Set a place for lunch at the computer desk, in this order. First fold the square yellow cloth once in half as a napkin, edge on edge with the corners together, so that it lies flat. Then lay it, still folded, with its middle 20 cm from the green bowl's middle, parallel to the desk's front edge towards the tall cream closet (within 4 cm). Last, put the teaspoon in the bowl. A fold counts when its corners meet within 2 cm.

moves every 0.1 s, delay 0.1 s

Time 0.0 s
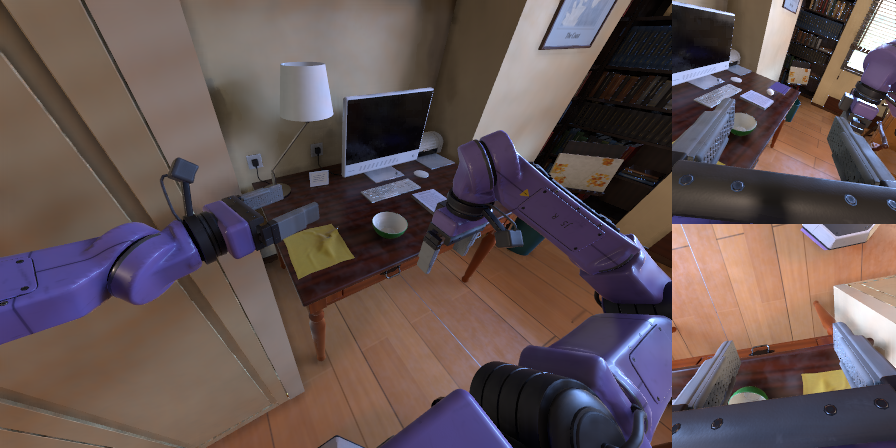C540 R557590331500600500411500455094e619577294 L484552332573507568569488428094e394527230

hold
R500501500 L500502500
R500506500e500506500 L500506500e500506500
R500512500e500513500 L500513500e500513500
R500520500e500521500 L500520500e500521500
R500527500e500526500 L500527500e500526500
R500533500e501531498 L500533500e501528501
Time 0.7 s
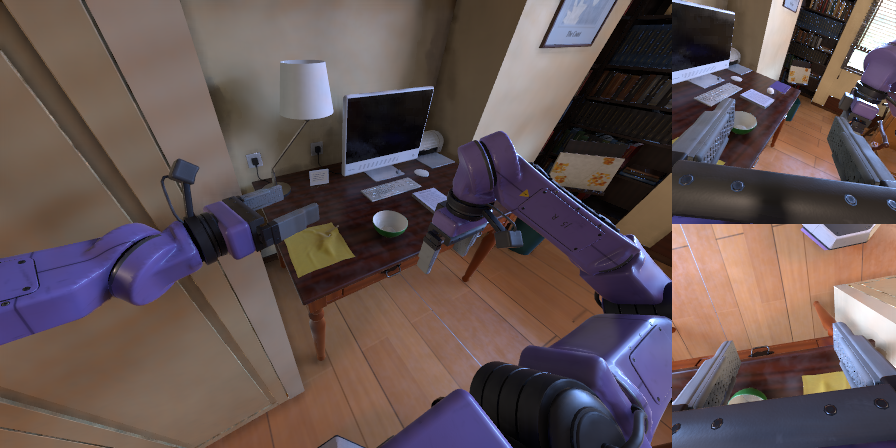C540 R557590331500600500411500455094e619577294 L484553332573507568569488428094e394527231

R500535500e501532498 L500534500e501529501
R500533500e500531499 L500533500e500529501
R500531500e500530500 L500530500e500529500
R499529499e500529500 L500530499e500529500
R499530500e500529500 L500530499e500529500
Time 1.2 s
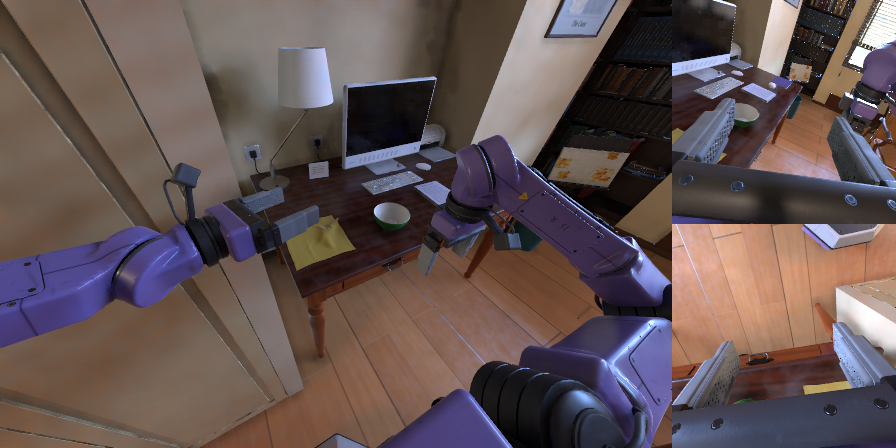C540 R557592331500600500411500455094e619579293 L484554332573507568569488428094e394528231

R499528500e500528500 L500528499e500529500
R500529500e500529500 L500528500e500529500
R500528500e500529500 L500528500e500529500
R500529500e500529500 L500529500e500529500
R500528500e500529500 L500529500e500529500
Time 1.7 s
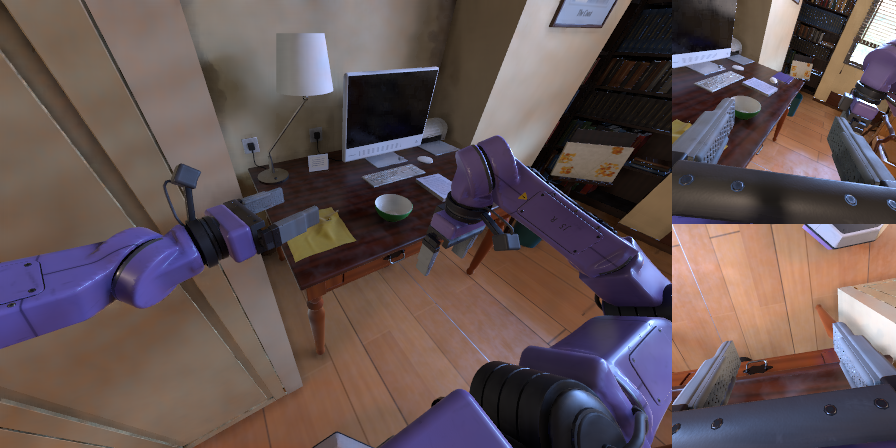C540 R557592331500600500411500455094e619578293 L484554332573507568569488428094e394527231

R500529500e500529500 L500529500e500529500
R500528500e500529500 L500528500e500529500
R500528500e500529500 L500528500e500529500
R500528500e500529500 L500528500e500529500
R500527499e500528501 L500526500e500529499
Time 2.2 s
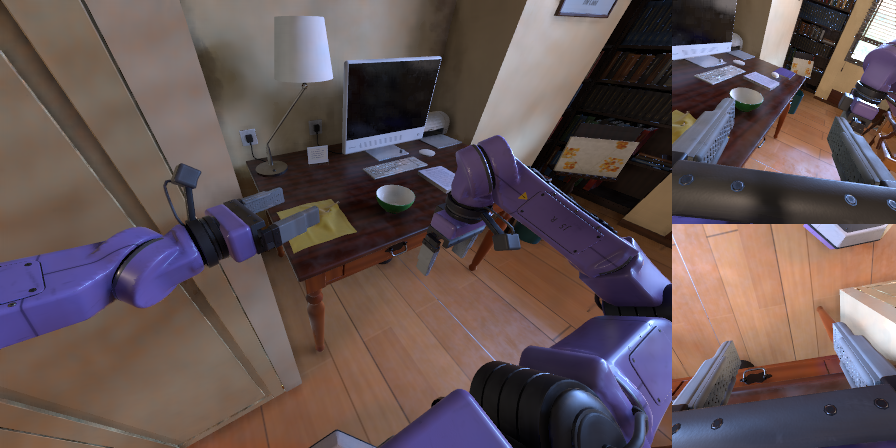C540 R557592332500600500411500455094e619578293 L484554332573507568569488428094e394527231

R500522499e499526502 L500522500e499529498
R500515500e499519502 L500515500e499522498
hold
R500503500
hold
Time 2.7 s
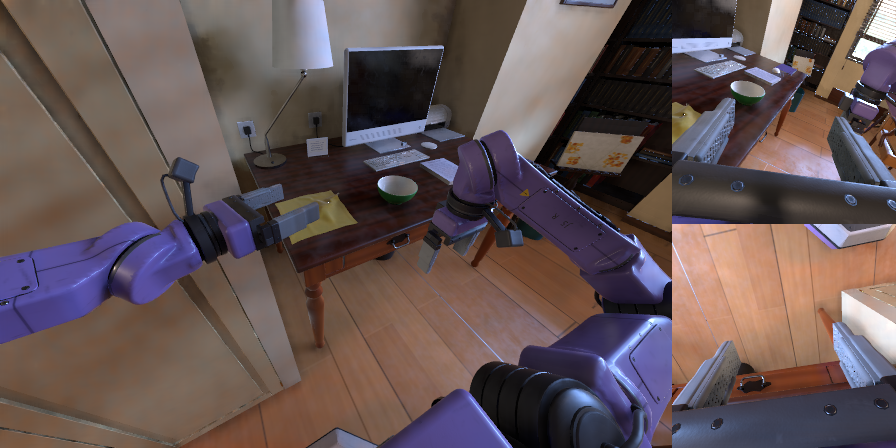C540 R557590331500600500411500455094e619577294 L484552332573507568569488428094e394526230

hold
hold
R498500502501497500500
R497499505502494499495
R494498509503489499500
R491497512505484498497
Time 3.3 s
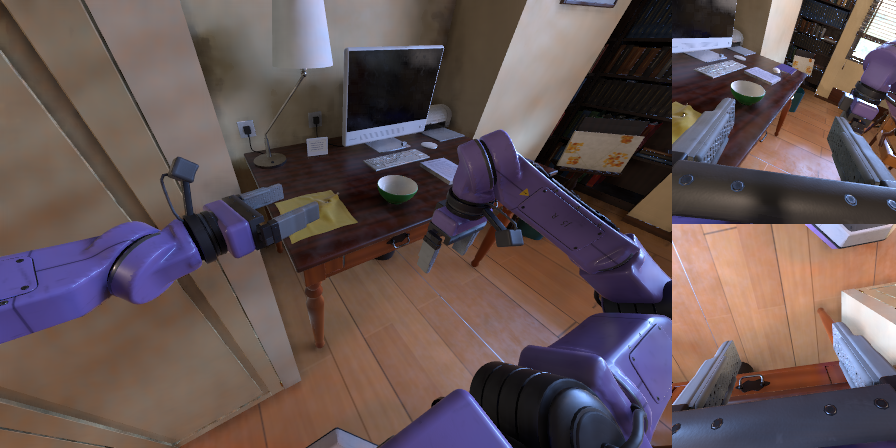C540 R556590332500600501412501452089e618576295 L484552332573507568569488428094e394527231

R489496515506480498500
R488495516507477498496
R487495517507476498500
R487495518507476498496
R487495518508476498500
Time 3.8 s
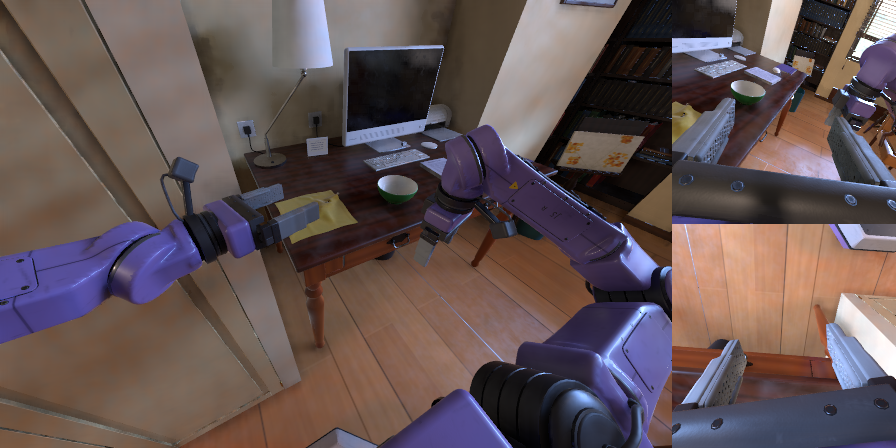C540 R552589337502600508427507432082e617574298 L484552332573507568569488428094e394526231

R487495518508476498496
R486495518508476498500
R486495518508475497497
R486495519508475497500
R486495518507476498496
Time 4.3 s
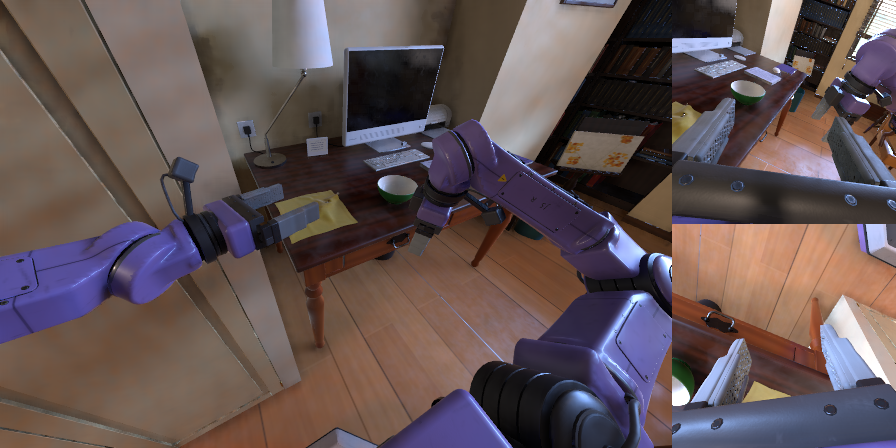C540 R547587344500598518452516414071e614571302 L484552332573507568569489428094e394526231

R486495518507476498500
R486495518507476498496
R486495518508476498500
R485494518508476498496
R485494517508476498500
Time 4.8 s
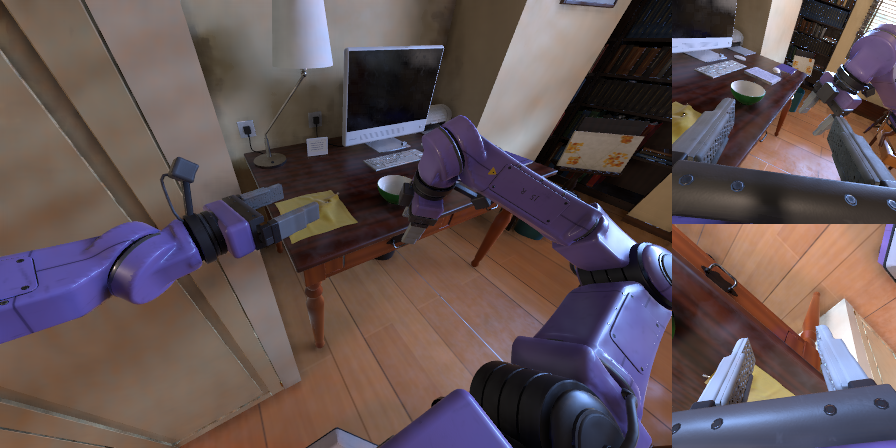C540 R541585352495596528486527405059e612569305 L484552332573507568569488428094e394526231

R485494517508475498497
R485495517508475498500
R485495518507476498496
R485495518507476498500
R485495517508476497496
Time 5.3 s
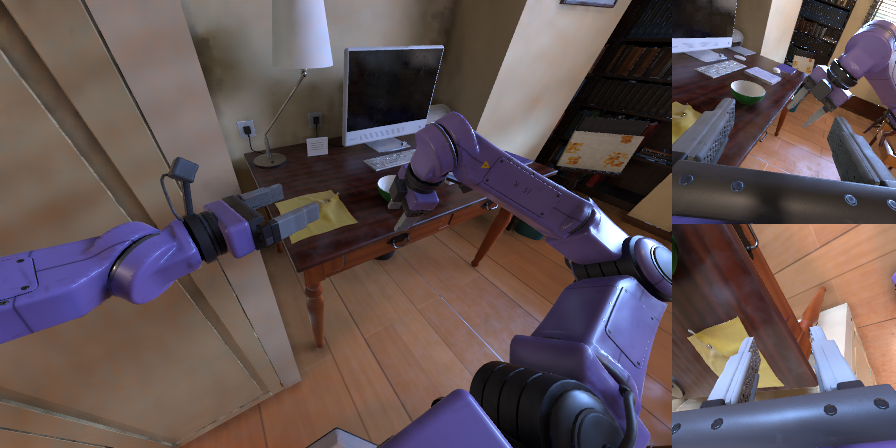C540 R536583358489593534516536408052e611567307 L484552332573507568569488428094e394526231

R486496517508476496500
R486496517509477494497
R487496518510479492500
R487496518511479491496
R486496518511480490500
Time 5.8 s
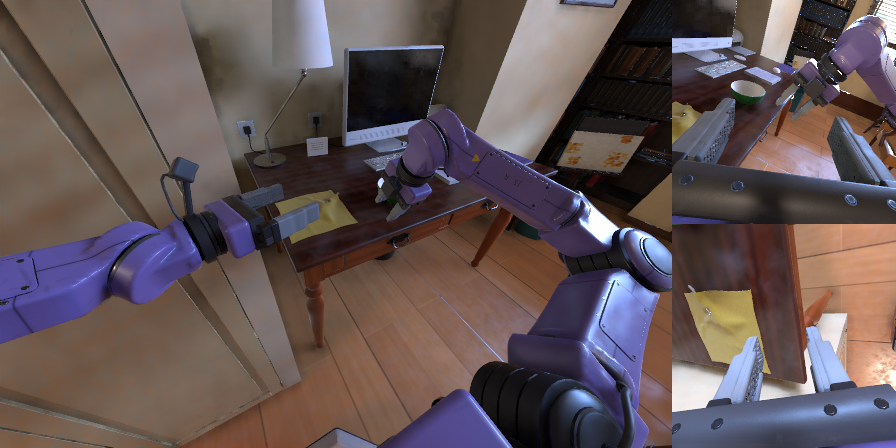C540 R530581365483590539545543422045e608566309 L484552332573507568569488428094e394526231

R487496518512480489497
R487497518512481489500
R487497518512481488496
R486497518512481488500
R486497518512480488497
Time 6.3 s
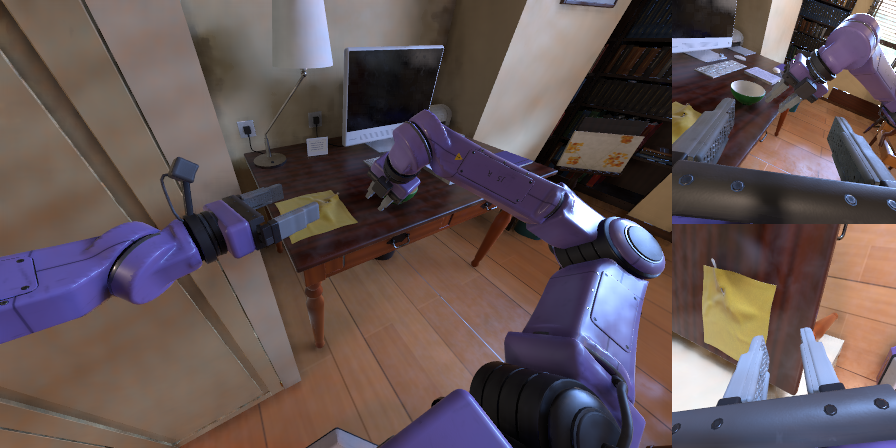C540 R525580372484586548570544444034e605563313 L484552332573507568569488428094e394526231

R486496519512480489500
R486497518512480489496
R486497518512480489500
R486497518512481489497
R486496518512481489500e492500507
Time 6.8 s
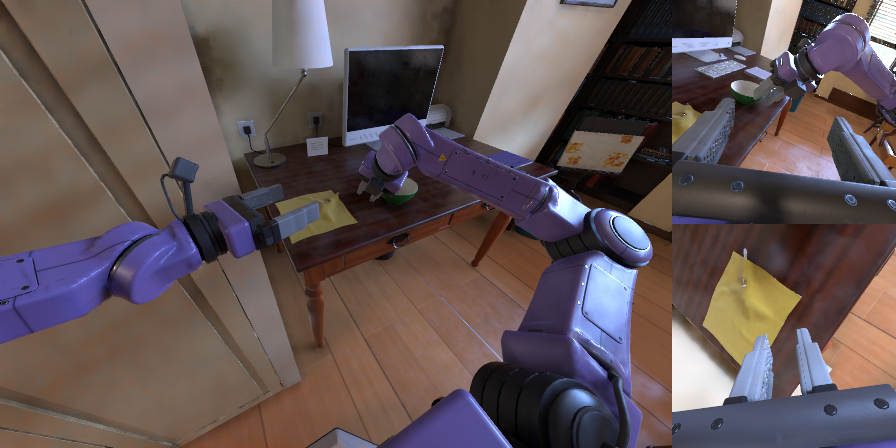C540 R520579379483580557588538472027e602561316 L484552332573507568569488428094e394526231

R486496518512481489496e494501506
R486496518512480488500e492501507
R486496518512480488497
R485497518512480488500
R485497517512480489496
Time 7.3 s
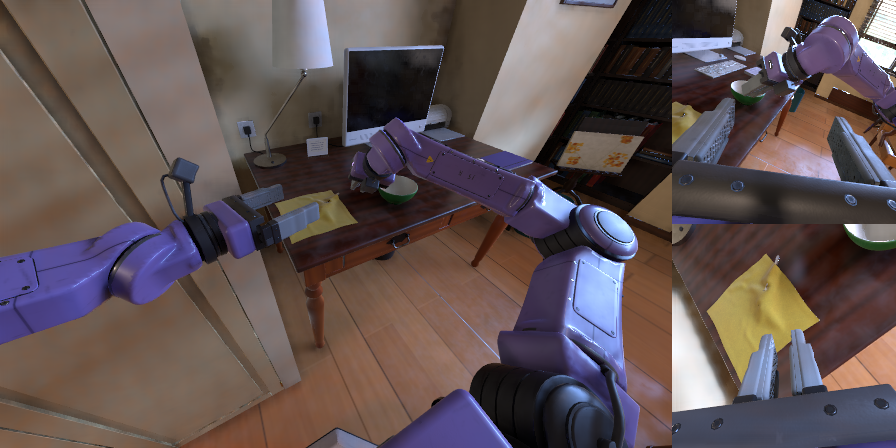C540 R515577387479574564597526501017e599562318 L484552332573507568569489428094e394526231

R485497517512481489500
R486497517512481489500
R486497516511482490500
R488497514509484491497
R491497510507488493507
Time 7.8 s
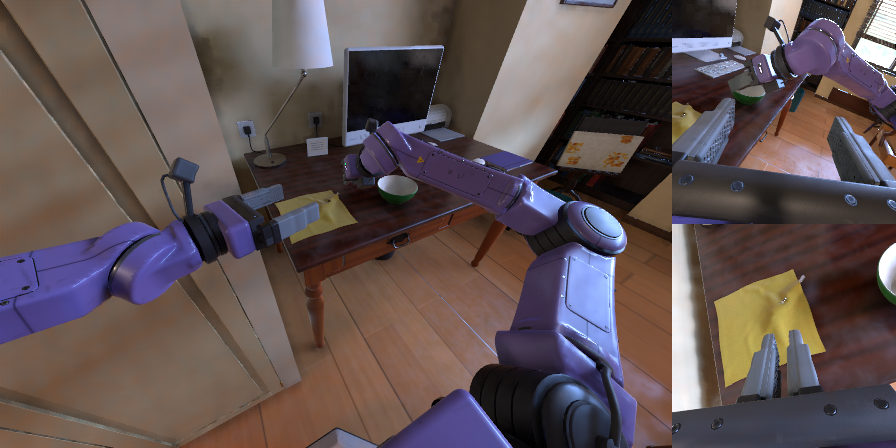C540 R508576394472567569595507532010e596561320 L484552332573507568569488428094e394526231

R494498507505492495500
hold
hold
R499500500501499500500
hold
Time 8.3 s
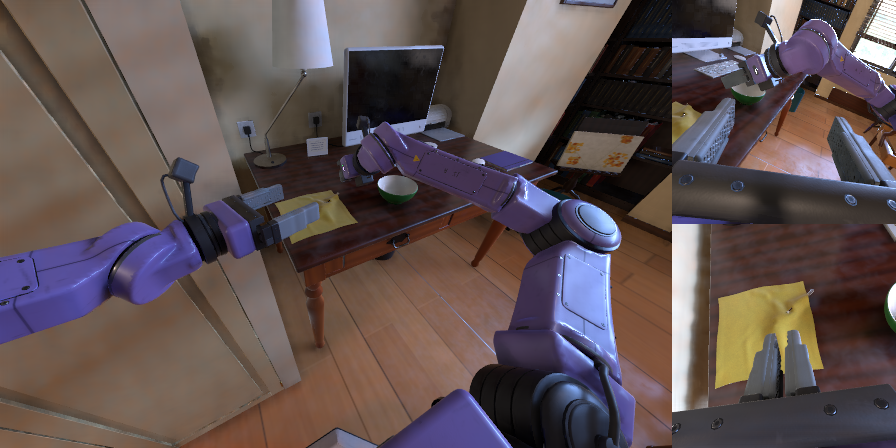C540 R506576396469565570592500540010e595561321 L484552332573507568569488428094e394526231

hold
hold
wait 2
R495509501499500500511
R490520503498500499532
R483535505497499499500
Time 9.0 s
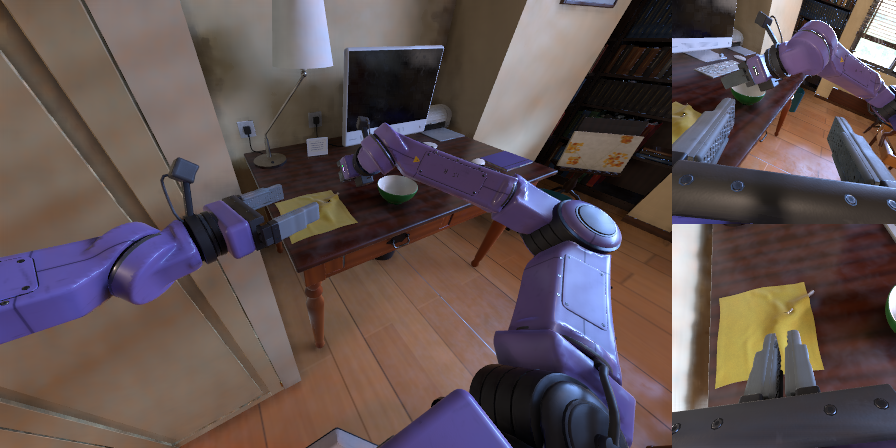C540 R506577396469564570591500541033e595561321 L484552332573507568569489428094e394527231

R478546506497499498521
R475554506496499498500
R473557506496499498521
R473559506496500498500
R474558506496500498504
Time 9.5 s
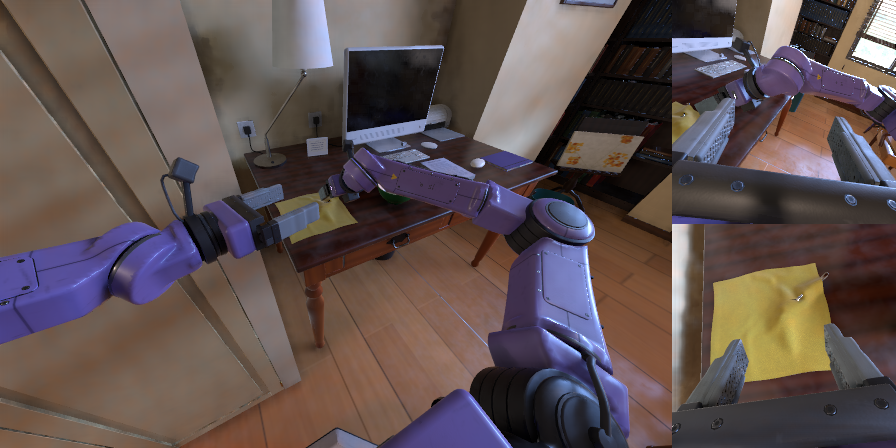C540 R498593399470568567591500541084e589563325 L484552332573507568569488428094e394526231

R479554505
R485549503
R492541501e493516505
R497534500
R499526500
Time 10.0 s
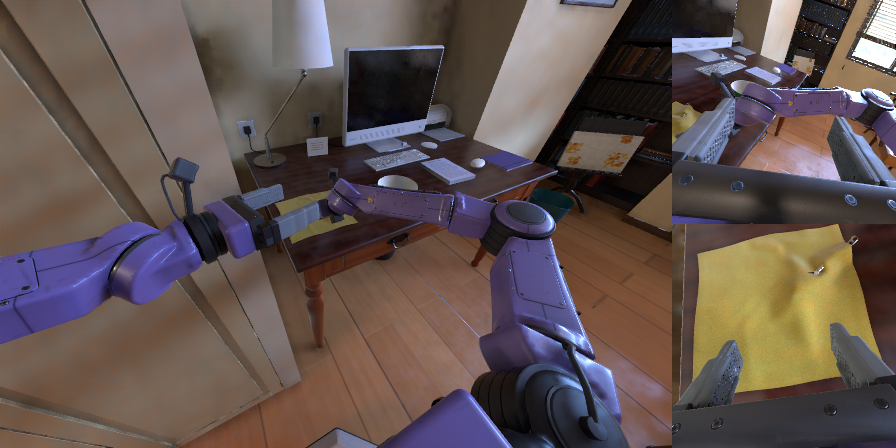C540 R490615400471571564591499541088e582569330 L484552332573507568569488428094e394527231

R500519500
R500515500
R500512500
hold
hold
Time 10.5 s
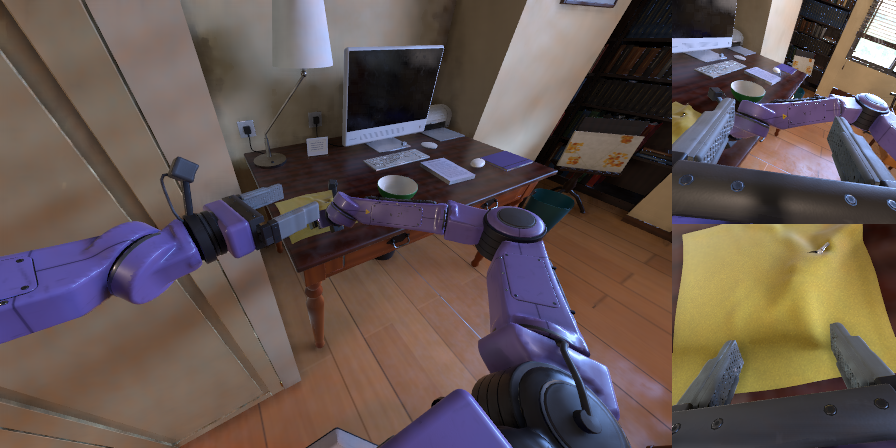C540 R490621401471571564591500541088e581571330 L484552332573507568569488428094e394527231

hold
hold
R508505494499498499500
R516505489499497499500
R524505484499496499500
R528504481499496499497
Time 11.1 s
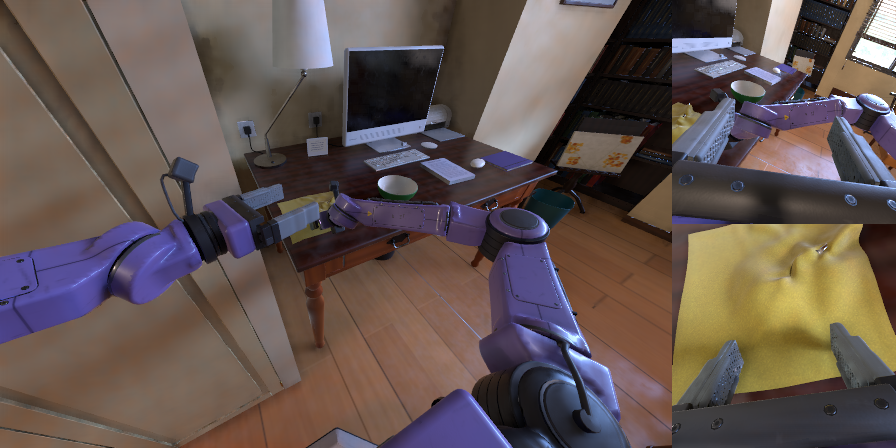C540 R491621400470570564590500543088e584572329 L484552332573507568569488428094e394527231

R529504480499496499509
R529504480499496499500
R528503481499496499500
R526501483499496499500
R519490488 L500500500
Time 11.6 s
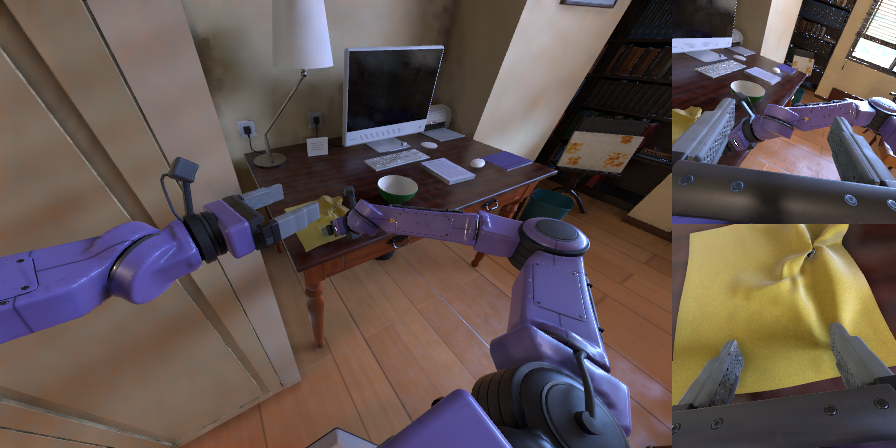C540 R502621392466570563588500548088e596572322 L484552332573507568569489428094e394527231

R511478495499499499493
R505468506500504500500
R502466516500510500490
R502473527501517500500
R503482535502522500490
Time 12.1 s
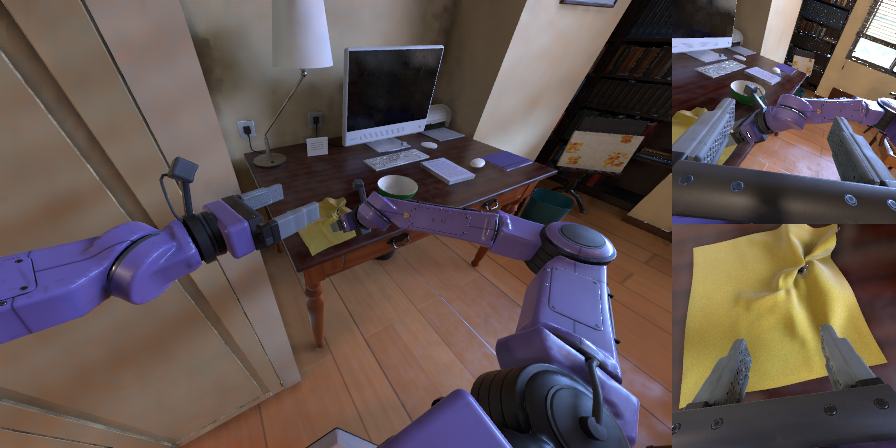C540 R507614391467571563589500546070e600571319 L484552332573507568569488428094e394527231

R504489540502525500500
R504493541503526500489
R504494541503526500500e463495521
R504494541503526500490
R505495541503526500500 L500500500
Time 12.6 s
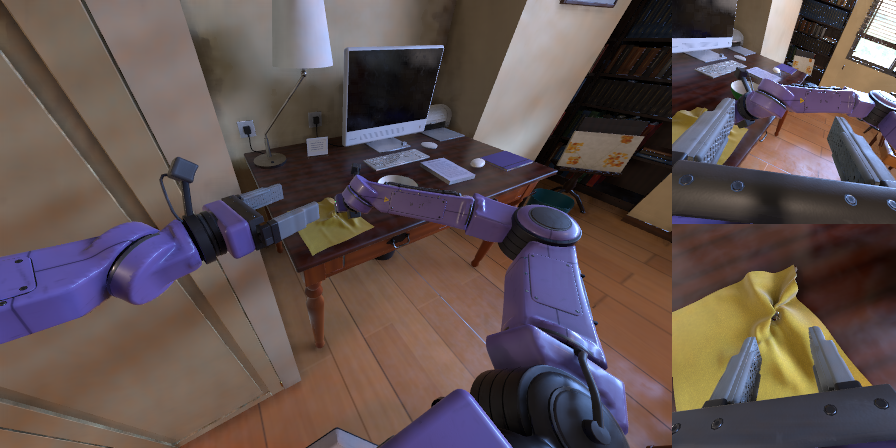C540 R508609406488569571599499517049e588567326 L484552332573507568569488428094e394526230

R505495540503526500490
R505496539503525500500
R504496536503524500497
R503496529503519500500
R502497521502515500500
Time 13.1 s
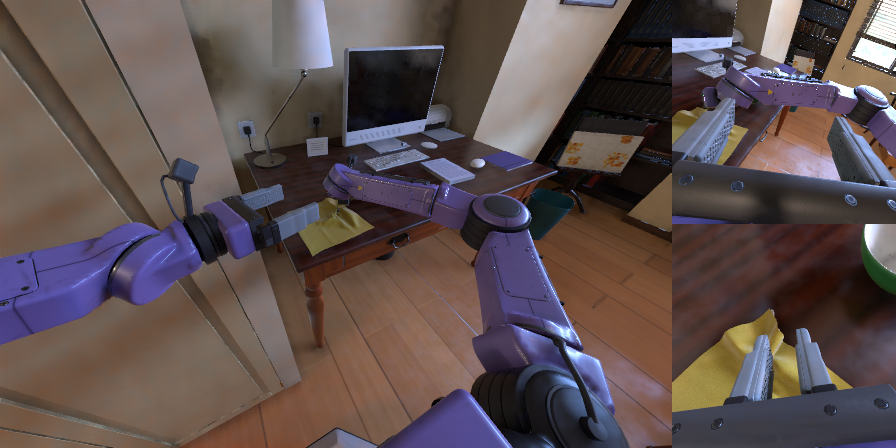C540 R510607421513567573599499483026e571566333 L484552332573507568569489428094e394526230

R501498512
R501499506
hold
hold
hold
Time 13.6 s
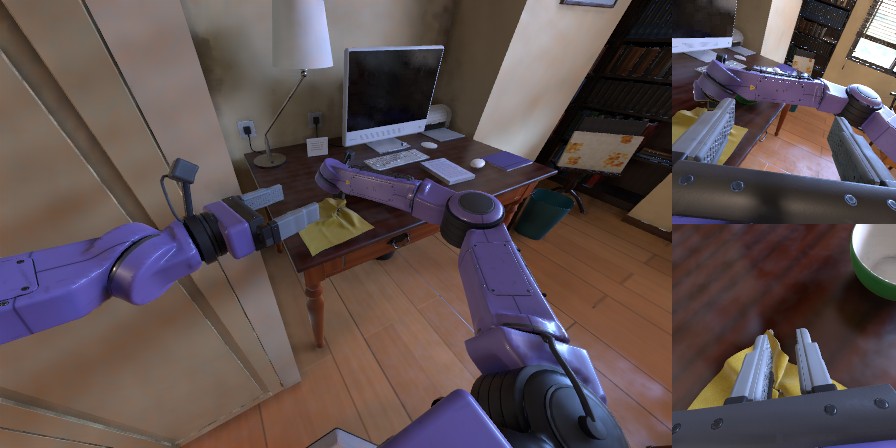C540 R510606427522566572596500471026e563565335 L484552332573507568569488428094e394526231

hold
R491501498500497500503
R481502496501493500510
R466505493501487500500
R454507490502483500506
R445508488502479500500
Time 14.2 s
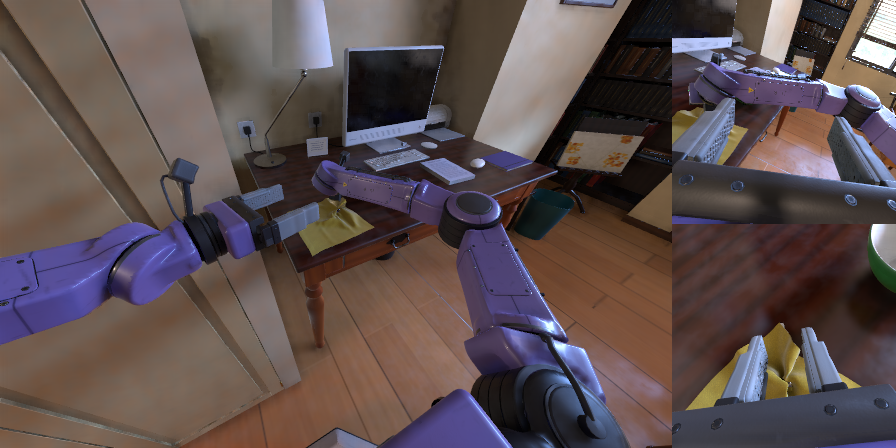C540 R502608425515565575598500481042e562566335 L484552332573507568569488428094e394527231

R441509487502478500507
R442509487502477500500
R445512487501478500500
R454517489501481500500
R463522492501485500500
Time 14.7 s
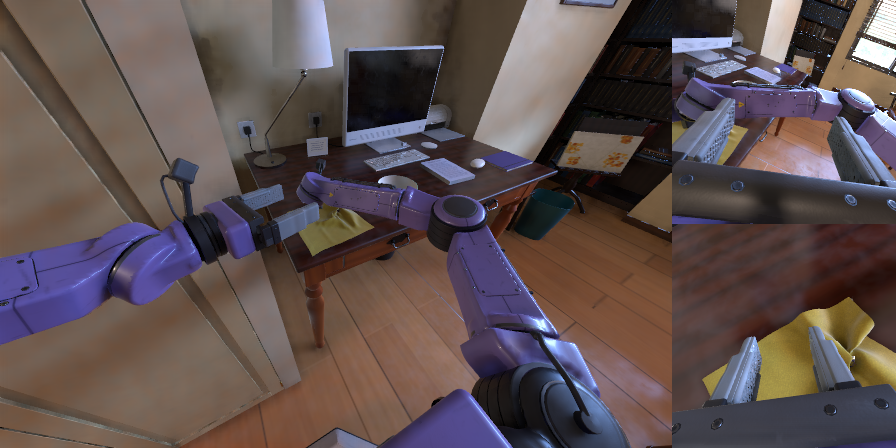C540 R482611421495563577600500507049e558569336 L484552332573507568569488428094e394527231

R475524495500490501500
R485523497500494501500
R493520498
R496517499500498500500
R494512497500497500500
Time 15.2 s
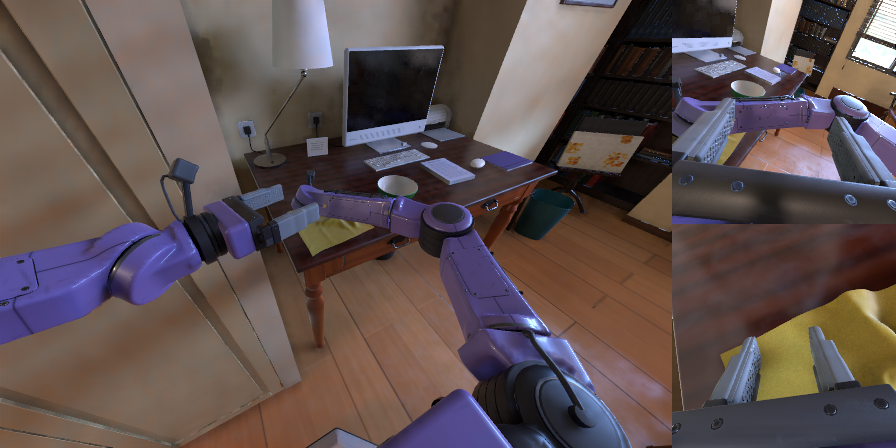C540 R474620419486563576598500518049e554574336 L484552332573507568569488428094e394526231

R488506495500495500500
R484503492500493500500
R481503490500493500500e496506501
R481503490500492500500
R482501491500493500500
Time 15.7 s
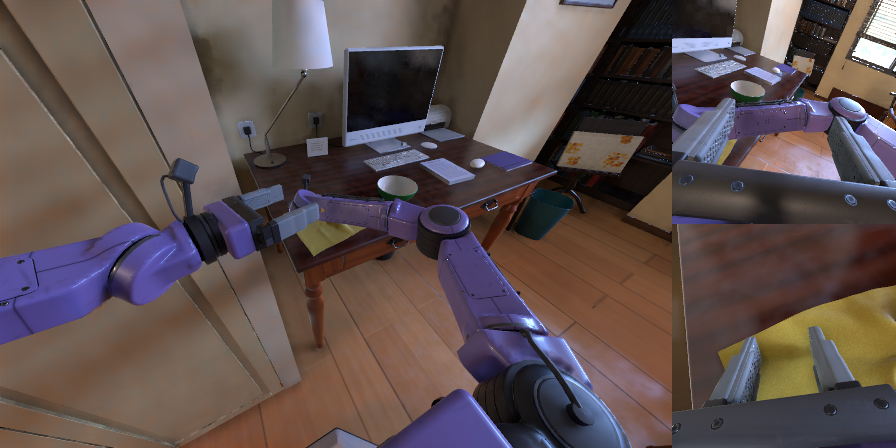C540 R469621417480563575597500526049e553575336 L484552332573507568569489428094e394527231

R487492494
R494481497
R504471502499500500500
R515467505499504500503
R528473510500510500503
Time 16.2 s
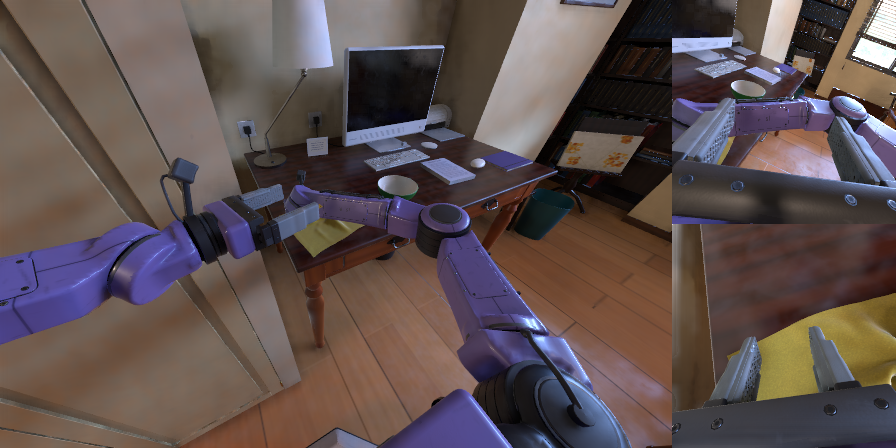C540 R467614416478563574596500529052e554572336 L484552332573507568569488428094e394527231

R539482514499516500493
R548489517499521500500
R553493518499523500500
R555494519500524500497
R556496519500524499495
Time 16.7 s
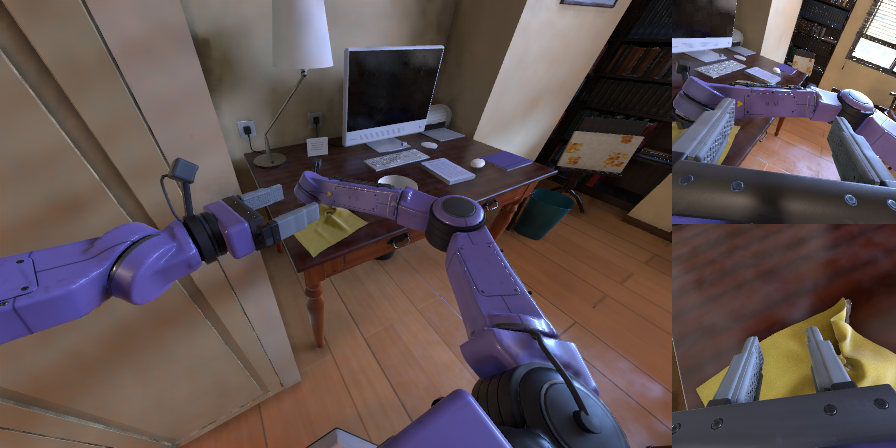C540 R482609421494564577600501507042e557569336 L484552332573507568569488428094e394527230

R553497518499523499500
R550497517499521499500
R541497513499518500500
R531497509500514500500
R519498505
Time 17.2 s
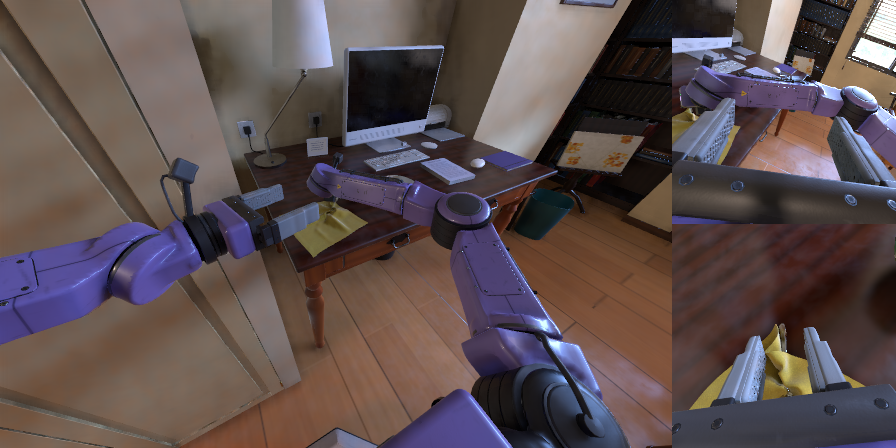C540 R503608428517564575597500477040e559566335 L484552332573507568569488428094e394527230

hold
hold
hold
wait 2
L500501500
L503506500498500502500
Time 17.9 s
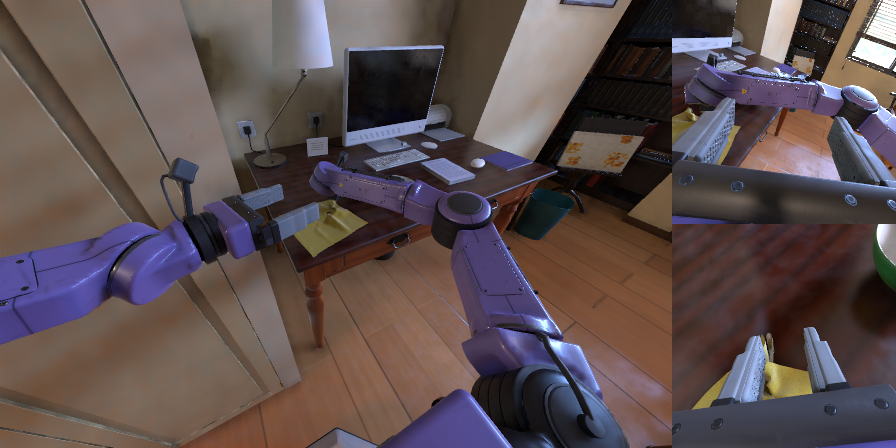C540 R505608428520564574597500474040e559566335 L484552332573507568569488428094e394527231

L507516500495501505500
L512528500492502508500e502505513
L516542500489502512500e502509520
L519554501486502516500e503512527
L520563500484501520500e506514532
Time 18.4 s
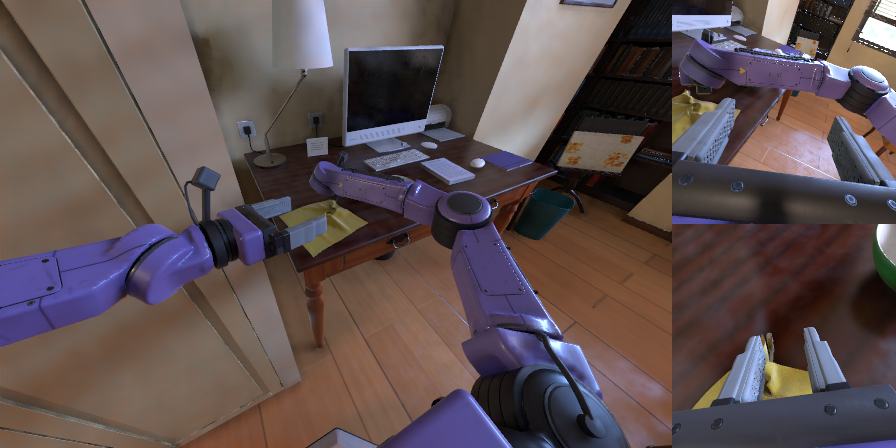C540 R505608428520564574597500474040e559566335 L488564333572522566569489428094e395528236

L519568501483499522500e508518536
L515570503484496524500e510522540
L511566506486492524500e511527542
L508559509489488523500e513530543
L506548512493484520500e516533542
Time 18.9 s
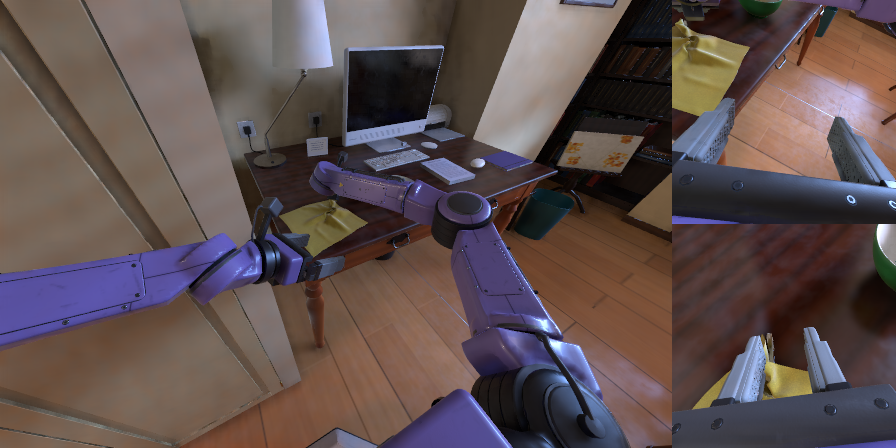C540 R505608428520564574597500474040e559566335 L494590334557556561575496434094e399537251

L505536515497480517500e517536541
L504524518501477512500e518539538
L504513518504474507500e519540535
L503504518506473502500e520540531
L502497515507473498500e520538527
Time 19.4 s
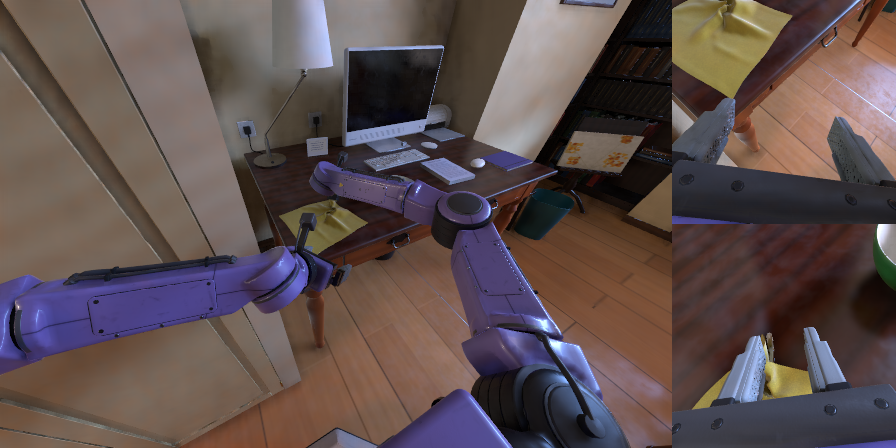C540 R505608428520564574597500474040e559566335 L496600340530564571589508455094e404548263

L501492512507474495500e518535522
L500491509506476493500e517531518
L500491506505479492500e515526514
L500493504504483493500e512519510
L499495502503488494500e510514507
